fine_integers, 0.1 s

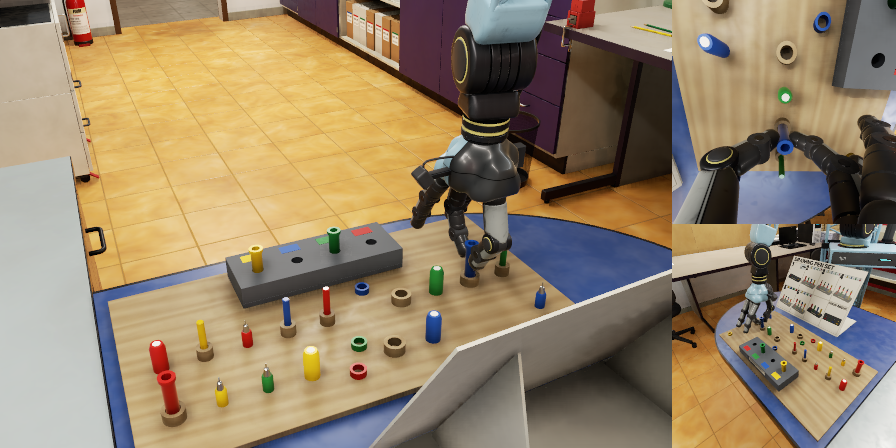R 495 -407 67, 4 -3 -100, 79 -62 5, 10, tips 0 -17 176, 30 103 173, 0 16 177, -30 103 173. Camera 254 378 566, 44 -75 -49, -87 -49 -3
49523,-40744,6676,27854,13580,313,995,0,-1743,17552,3034,10271,17287,0,1582,17746,-3034,10332,17321

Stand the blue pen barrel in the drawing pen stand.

49516,-40743,8734,27857,13582,310,0,0,-776,17159,3034,9909,17473,0,209,17175,-3034,10773,17011
